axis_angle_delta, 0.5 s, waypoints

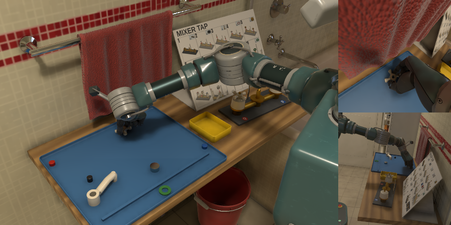R 682 -140 20, 29 7 -96, 23 -97 0, 13, tips 15 27 124, 15 67 126, 6 43 75, -10 40 66, -21 39 59. Base. Camera 49 486 698, 48 -67 -57, -81 -58 1

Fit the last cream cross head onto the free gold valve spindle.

position: 0.0 0.0 0.0; gripper: 0.0; thumb: 0.0 0.7 -0.1; index: 0.1 -1.0 -0.2; middle: 0.0 0.0 -0.2; ring: 0.0 0.0 -0.1; little: 0.0 0.0 -0.1
base: 0.0 0.0 0.0
